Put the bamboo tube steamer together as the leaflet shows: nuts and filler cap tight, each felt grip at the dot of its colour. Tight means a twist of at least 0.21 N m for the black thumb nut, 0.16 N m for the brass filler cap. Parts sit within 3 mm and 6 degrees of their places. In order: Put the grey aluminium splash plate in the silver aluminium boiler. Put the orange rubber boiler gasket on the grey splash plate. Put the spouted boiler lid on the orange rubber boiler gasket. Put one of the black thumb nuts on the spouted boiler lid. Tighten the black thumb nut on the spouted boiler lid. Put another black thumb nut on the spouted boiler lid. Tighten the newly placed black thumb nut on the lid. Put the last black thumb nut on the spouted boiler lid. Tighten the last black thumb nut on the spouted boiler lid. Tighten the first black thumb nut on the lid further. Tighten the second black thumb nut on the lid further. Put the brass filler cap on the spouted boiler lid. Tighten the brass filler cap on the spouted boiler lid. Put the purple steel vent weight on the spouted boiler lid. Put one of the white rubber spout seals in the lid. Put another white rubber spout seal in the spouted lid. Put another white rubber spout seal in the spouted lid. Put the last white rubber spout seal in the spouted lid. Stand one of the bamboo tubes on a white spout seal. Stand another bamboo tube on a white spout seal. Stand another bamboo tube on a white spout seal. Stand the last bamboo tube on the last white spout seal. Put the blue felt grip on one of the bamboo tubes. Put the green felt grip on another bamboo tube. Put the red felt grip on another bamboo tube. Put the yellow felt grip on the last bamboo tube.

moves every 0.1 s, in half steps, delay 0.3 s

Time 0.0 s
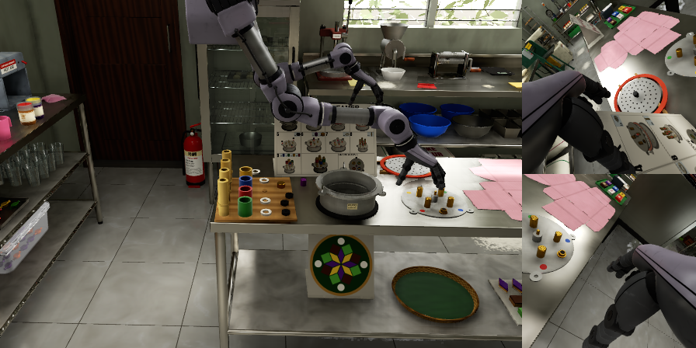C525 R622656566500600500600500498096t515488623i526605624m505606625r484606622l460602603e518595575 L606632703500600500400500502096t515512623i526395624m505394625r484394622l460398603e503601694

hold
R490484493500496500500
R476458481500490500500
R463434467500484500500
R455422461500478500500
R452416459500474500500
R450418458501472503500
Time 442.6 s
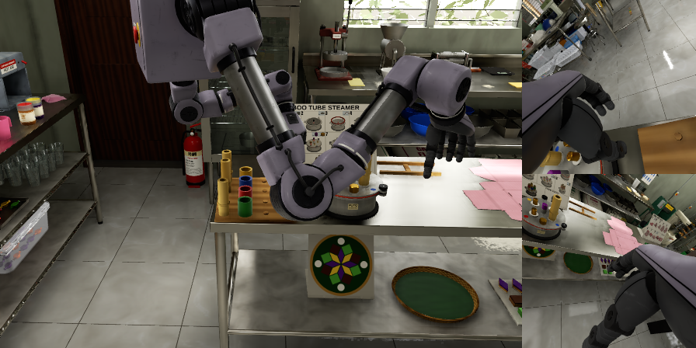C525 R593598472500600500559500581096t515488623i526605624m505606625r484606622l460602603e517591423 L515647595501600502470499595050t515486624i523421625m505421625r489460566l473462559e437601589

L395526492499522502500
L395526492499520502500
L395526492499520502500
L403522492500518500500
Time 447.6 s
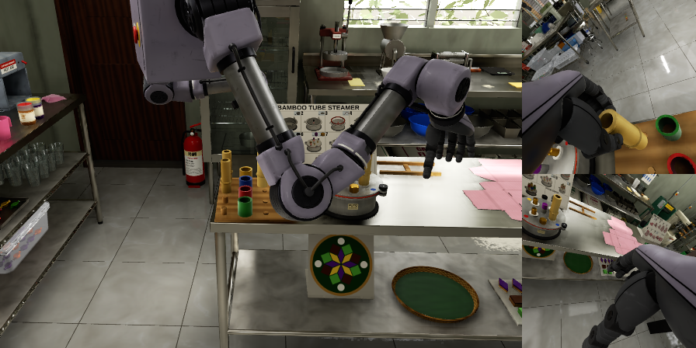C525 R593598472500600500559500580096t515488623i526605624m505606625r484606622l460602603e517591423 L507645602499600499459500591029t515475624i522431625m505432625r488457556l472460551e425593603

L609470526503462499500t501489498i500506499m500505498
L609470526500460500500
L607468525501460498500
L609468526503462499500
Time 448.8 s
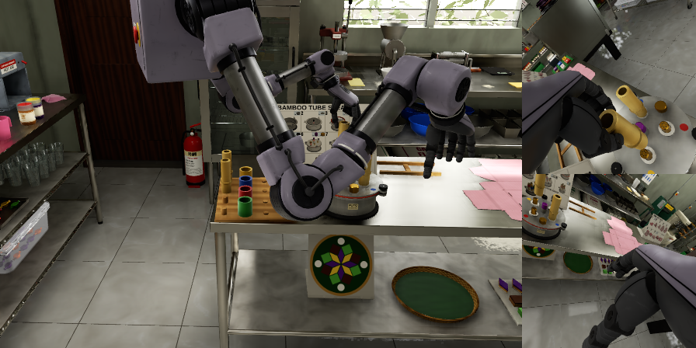C525 R593598472500600500559500580096t515488623i526605624m505606625r484606622l460602603e517591423 L575627619500600499405500533029t516475624i523430625m505432625r488457556l472460551e488590590

L515552506
L501534503
L499514502
hold
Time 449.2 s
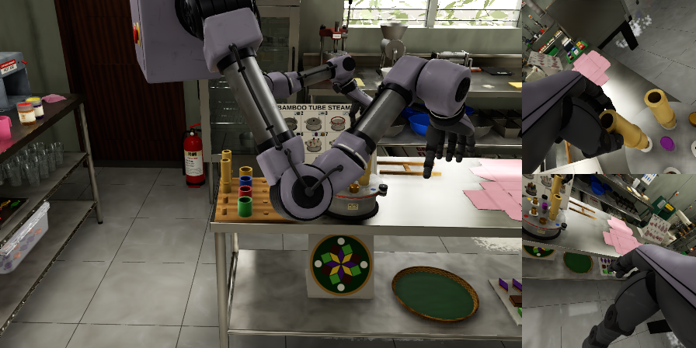C525 R593598472500600500559500581096t515488623i526605624m505606625r484606622l460602603e517591423 L588634622500600499402500520029t515475624i523430625m505432625r488457556l472460551e495586588

hold
hold
L500502500500498500500
L503502499498498499500
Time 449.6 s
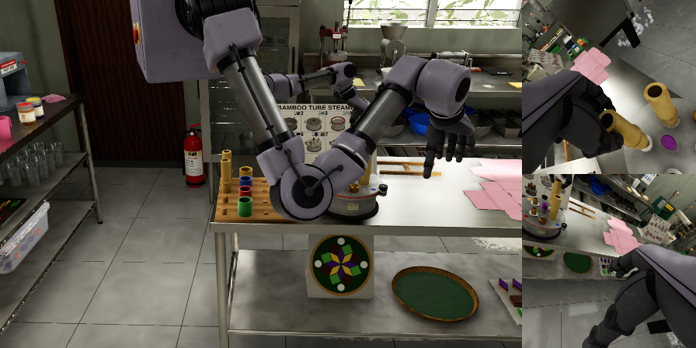C525 R593598472500600500559500581096t515488623i526605624m505606625r484606622l460602603e517591423 L588637622500600500402500520029t515475624i523430625m505432625r488457556l472460551e495586588

L503506499
L503508499
L500510500
L500510500
L500510500
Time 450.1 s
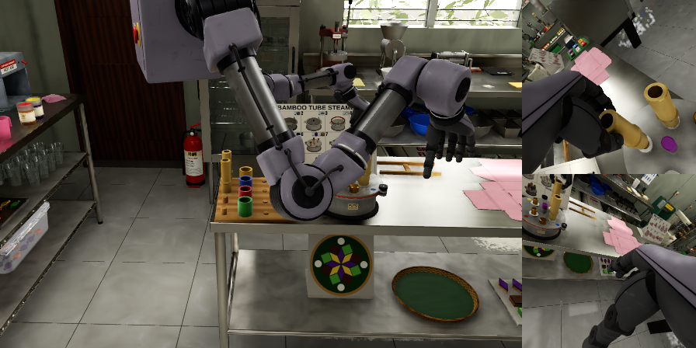C525 R593598472500600500559500581096t515488623i526605624m505606625r484606622l460602603e517591423 L588638622500600499402501519029t515475624i523430625m505432625r488457556l472460551e495586588

L500510500
L501510498
L500510500
L500510500
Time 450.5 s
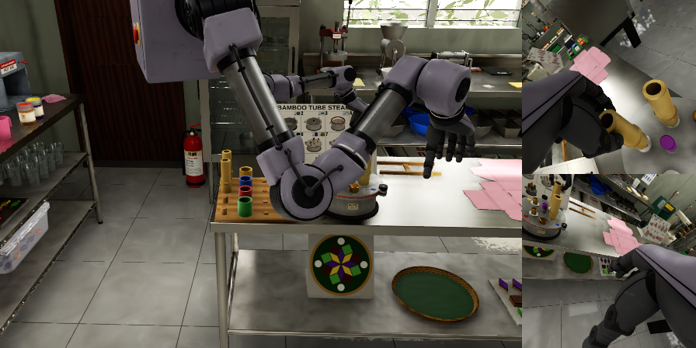C525 R593598472500600500559500581096t515488623i526605624m505606625r484606622l460602603e517591423 L588640622500600499402501519029t515475624i523430625m505432625r488457556l472460551e496585588

L501510503
L502510501
L500510500
L498510499
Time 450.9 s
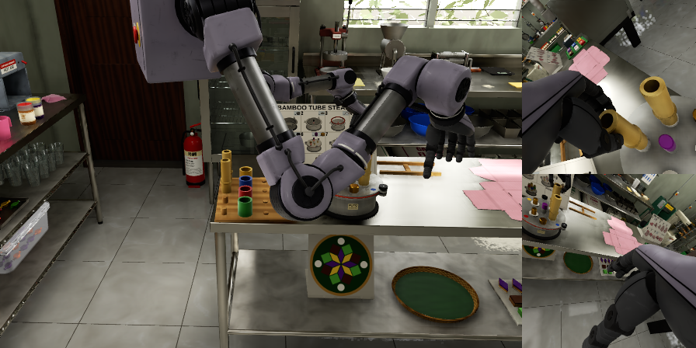C525 R593598472500600500559500581096t515488623i526605624m505606625r484606622l460602603e517591423 L588642622500600499402501519029t515475624i523430625m505432625r488457556l472460551e496585588

L500510500
L502506501
hold
hold
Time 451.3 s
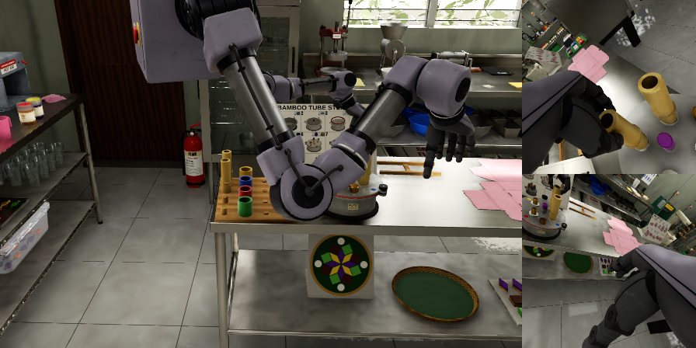C525 R593598472500600500559500581096t515488623i526605624m505606625r484606622l460602603e517591423 L588644622500600499402500519029t515475624i523430625m505432625r488457556l472460551e496585588

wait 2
Lt500495499i500503499m500502499
Lt500500501i500501500m500501500
Lt500501500i500499500m500499500
hold
Lt500500499i500498500m500498500
Lt500501500m500498500
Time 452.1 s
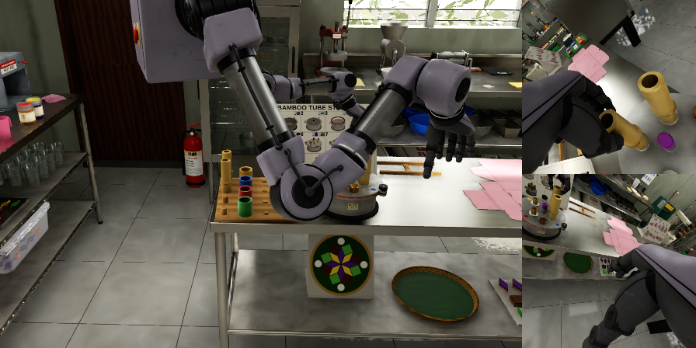C525 R593598472500600500559500581096t515488623i526605624m505606625r484606622l460602603e517591423 L588645622500600499402501519032t515477625i523430625m505431625r488457556l472460551e497585588

Lt500505500i500495500m500495500
Lt500508500i501492500m500492500r500502504l500501504
Lm500492500r500501505
Lr500501505l500501504
Lt500502500i500499500r500501506l500501504
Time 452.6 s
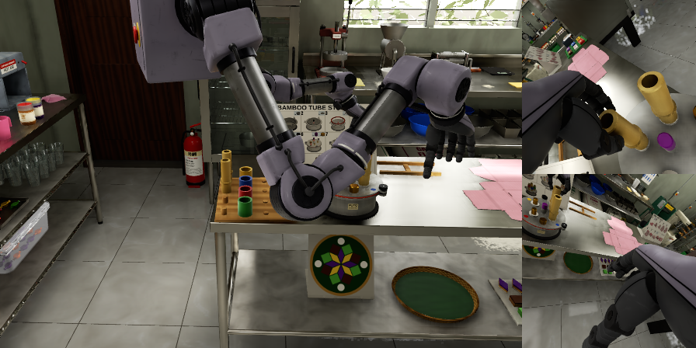C525 R593598472500600500559500581096t515488623i526605624m505606625r484606622l460602603e517591423 L588645622500600499402501519038t515480625i523426625m505427625r488457556l472460551e497585588

Ll500501504
Lr500501504l500501503
L500498500
L500488500
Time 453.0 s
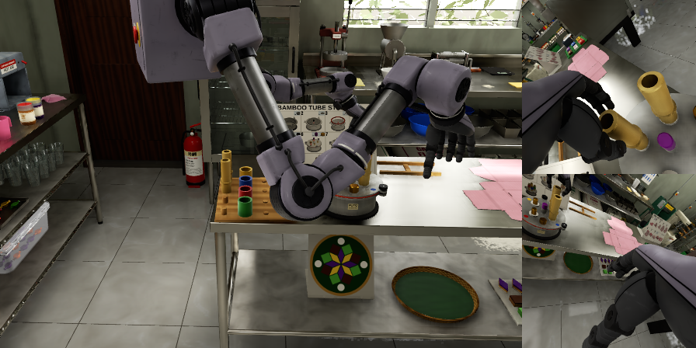C525 R593598472500600500559500581096t515488623i526605624m505606625r484606622l460602603e517591423 L588645622500600499402501519050t515485624i523421625m505421625r488459562l473461556e497585588

L498470499l500500501
L491456500500502500500
L477450501500506500500
L452460504500514500500
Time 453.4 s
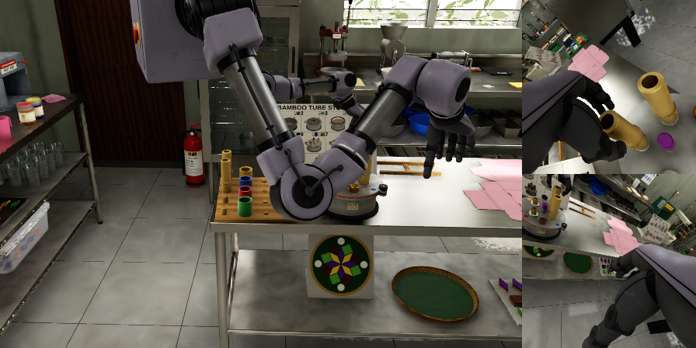C525 R593598472500600500559500581096t515488623i526605624m505606625r484606622l460602603e517591423 L588643622501600499402501519050t515486624i523421625m505420625r489460566l473462559e496585588

L424478507500520500500
L402498510499524502500
L392510511499528502500
L390514512499532502500
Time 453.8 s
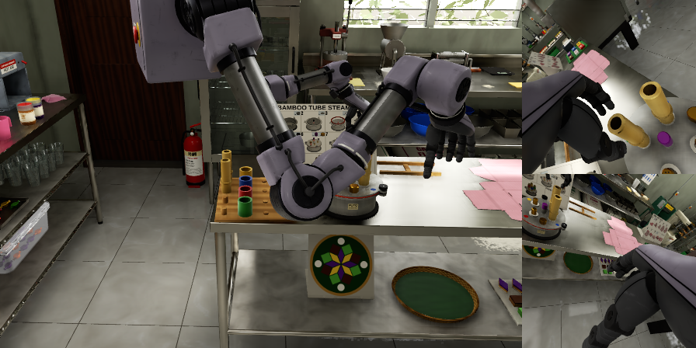C525 R593598472500600500559500581096t515488623i526605624m505606625r484606622l460602603e517591423 L581634622501600500403501526050t515486624i523421625m505420625r489460566l473462560e487590590

L387518513499532502500
L388520511497532501500
L390520512497534501500
L391520515498536499500
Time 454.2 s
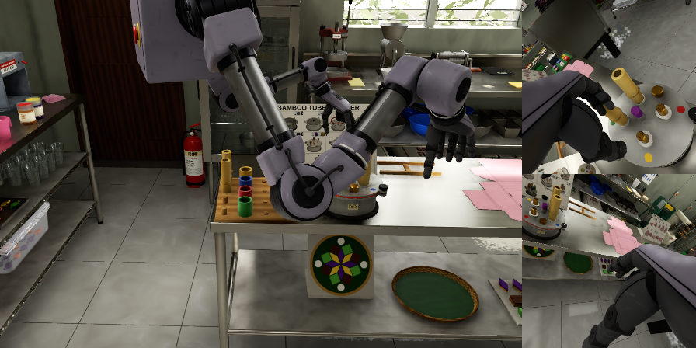C525 R593598472500600500559500581096t515488623i526605624m505606625r484606622l460602603e517591423 L559635624500600500411500545050t515486624i523421625m505420625r489460566l473462560e466595599

L389522514500536500500
L385524512499536502500
L388524511497536501500
L391520513497536501500
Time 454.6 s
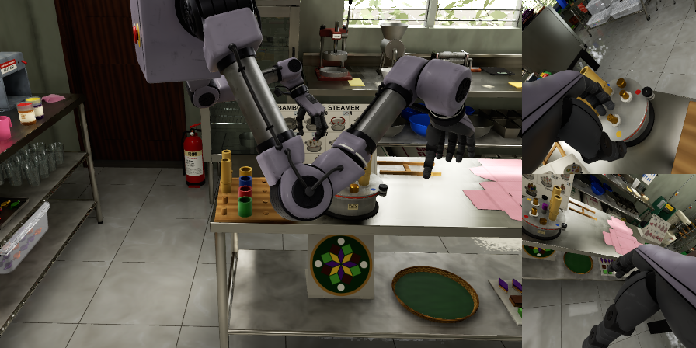C525 R593598472500600500559500581096t515488623i526605624m505606625r484606622l460602603e517591423 L537639627501600500424500565050t515486624i523421625m505420625r489460566l473462560e445592609

L389516514499536502500
L391516513500534500500
L391518513500532500500
L390520512497532501500
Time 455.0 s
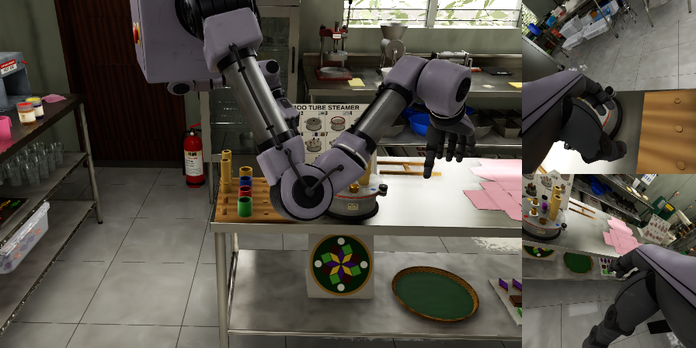C525 R593598472500600500559500581096t515488623i526605624m505606625r484606622l460602603e517591423 L516643628500600500441500581050t515486624i523421625m505420625r489460566l473462560e431585617

L391518510497532501500
L393522509499528502500
L396528509500526500500
L412538508500522500500
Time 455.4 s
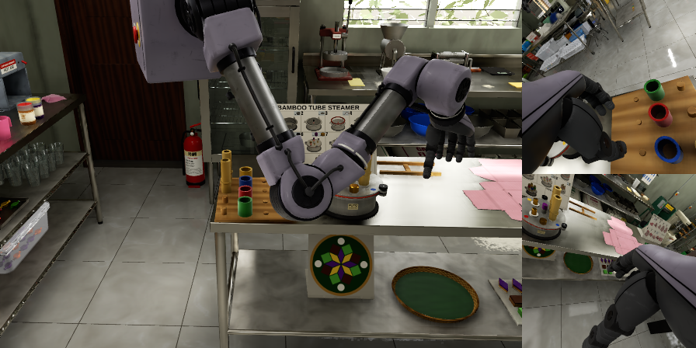C525 R593598472500600500559500581096t515488623i526605624m505606625r484606622l460602603e517591423 L491647631501600500464500593050t515486624i523421625m505420625r489460566l473462560e415568627

L437544508499518502500
L461538505499512502500
L486520501
hold
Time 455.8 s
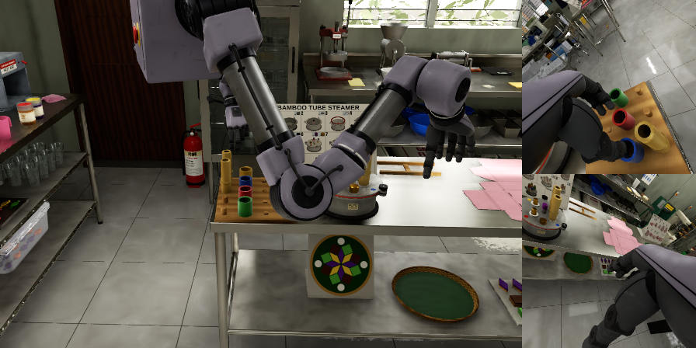C525 R593598472500600500559500581096t515488623i526605624m505606625r484606622l460602603e517591423 L472653632501600500480500598050t515486624i523421625m505420625r489460566l473462560e409561629

L502500501
hold
L498510499
L497528501
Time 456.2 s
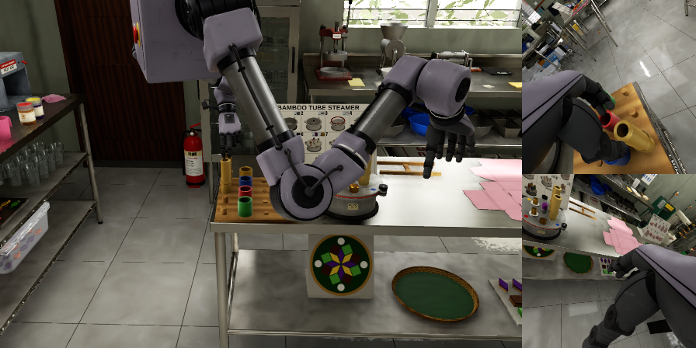C525 R593598472500600500559500581096t515488623i526605624m505606625r484606622l460602603e517591423 L468658633500600500485500599050t515486624i523421625m505420625r489460566l473462560e409565626

L497540501
L500542500
L500534500502500501500
L500528500
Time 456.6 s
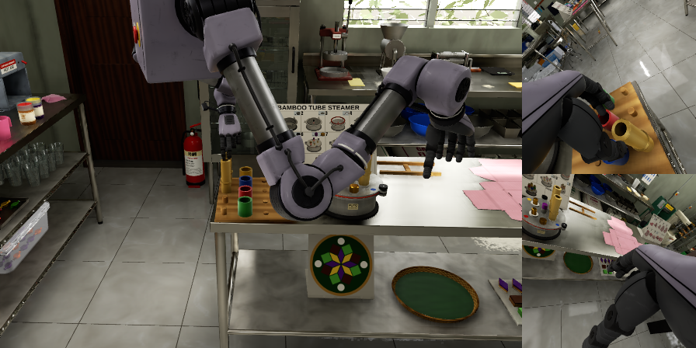C525 R593598472500600500559500581096t515488623i526605624m505606625r484606622l460602603e517591423 L467662633500600499485501599050t515486624i523421625m505420625r489460566l473462560e410571622

L500520500
hold
hold
hold
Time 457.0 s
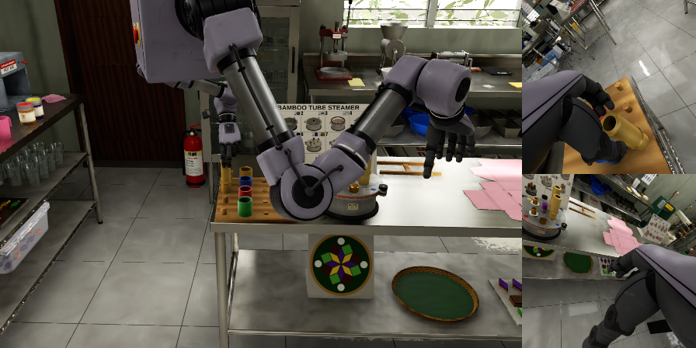C525 R593598472500600500559500581096t515488623i526605624m505606625r484606622l460602603e517591423 L467669633500600500485500599050t515486624i523421625m505420625r489460566l473462560e413577618

Lt500496500i500503500m500504500
Lt500493500i499507500m500507500
Lt500490500i499510500m500510500
Lt500497500i500501500m500501500
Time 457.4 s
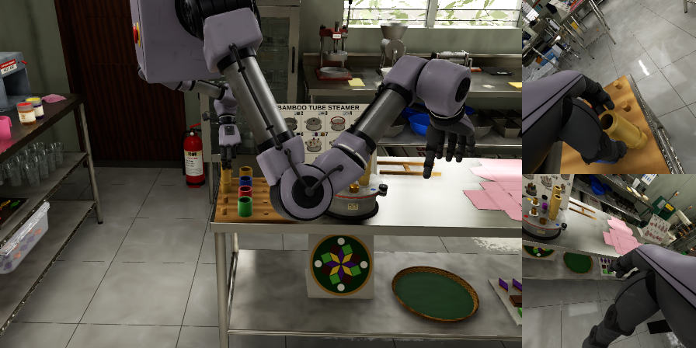C525 R593598472500600500559500581096t515488623i526605624m505606625r484606622l460602603e517591423 L467669633500600500485500599049t515485624i523421625m505421625r489460566l473462560e413577618

Lt501488498i500505499m500506498r500500499l500500498
Lt500499500i500502500m500502500r500500501l500501500
Lt500497500i500504500m500505500
Lt500495499m500502500r500501500
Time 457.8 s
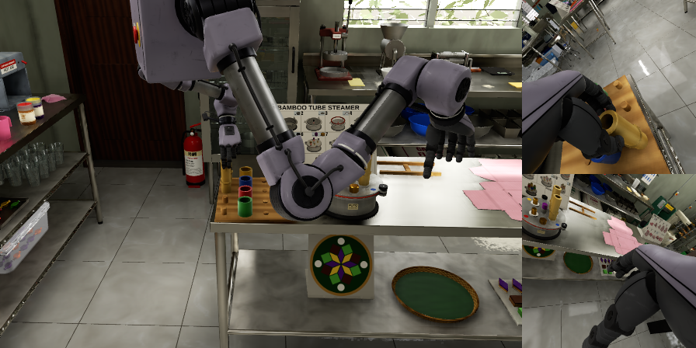C525 R593598472500600500559500581096t515488623i526605624m505606625r484606622l460602603e517591423 L467669633500600500485500599034t515477624i523427625m505428625r489460565l473462559e413577618

Lt501481495i500506498m500506497r500500497l500500498
Lt502474492i499510497m500509496
Lt502479494i499509498m500509497r500500497l500500497
L500500500i499511498m500511497r500500497l500500497
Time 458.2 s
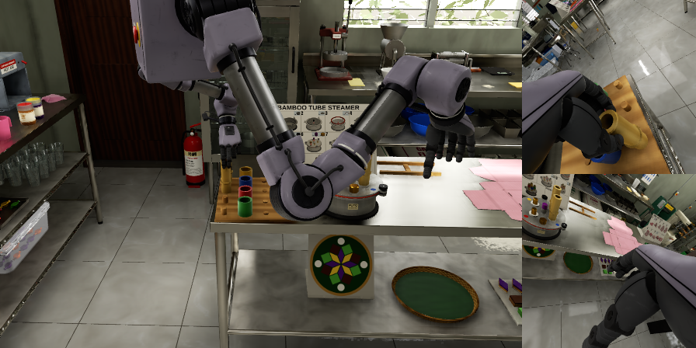C525 R593598472500600500559500581096t515488623i526605624m505606625r484606622l460602603e517591423 L467669633500600500485500599029t515474624i523430625m505430625r489460565l473463559e413577618

Lt502482495m500510497
Lt502483495i499510498r500500497l500500498
Lt502485496i499508498m500508497r500499497l500500498
Lt502486497m500508498l500499498
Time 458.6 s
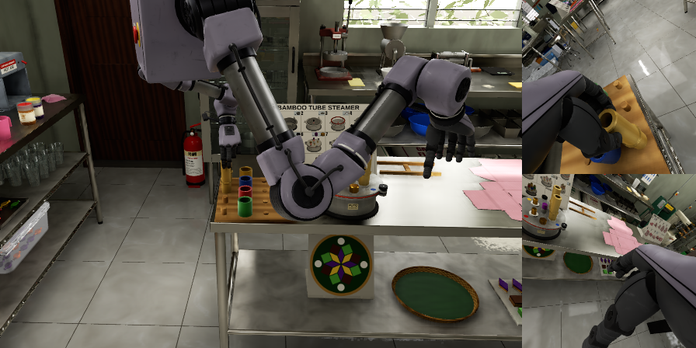C525 R593598472500600500559500581096t515488623i526605624m505606625r484606622l460602603e517591423 L467669633500600500485500599028t515473624i523430625m505430625r489460561l473463555e413577618

L500492500t502487497i499507499m500507498r500499497l500499498
L500476500t502488497
L502462501i500506499m500506498r500499498l500499498
L504452502t502489497m500505498
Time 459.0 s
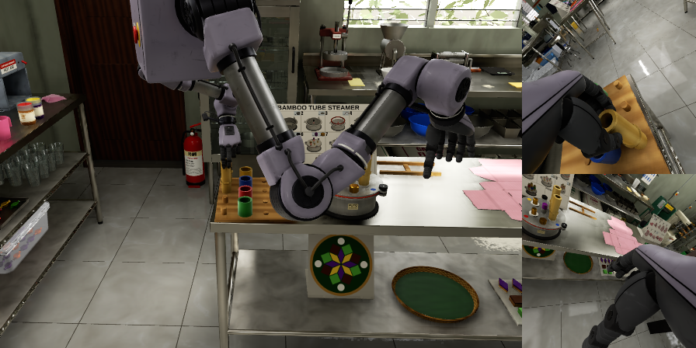C525 R593598472500600500559500581096t515488623i526605624m505606625r484606622l460602603e517591423 L467669633500600500485500599029t515474624i523430625m505431625r488459558l473462553e413577618

L521446495500498500500t501490498i500505499r500499499l500499499
L546446486500494500500m500505499l500499499
L571452476498492499500l500499500
L588456470498492499500l500499500
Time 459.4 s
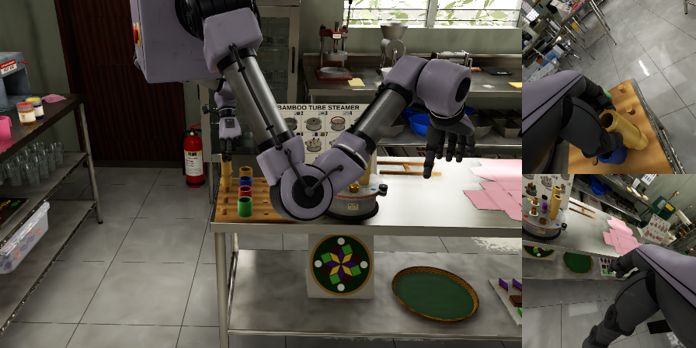C525 R593598472500600500559500581096t515488623i526605624m505606625r484606622l460602603e517591423 L469659633500600501484499599029t516474624i523430625m505431625r488458556l473461551e410568624

L596462467500492500500t501490498
L601468467500490500500t501491498i500504499m500504499
L602474470500490500500
L603474468500490500500t501492498
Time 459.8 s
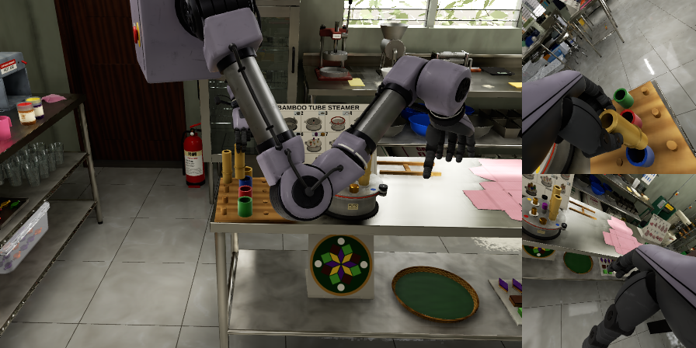C525 R593598472500600500559500580096t515488623i526605624m505606625r484606622l460602603e517591423 L486650627500600500479500598029t515474624i523430625m505431625r488457556l472460551e415572624

L604474466501488498500
L602472465501488498500
L601472467500488500500t501491498m500504498
L600472469500490500500t501490498i500505499m500505498
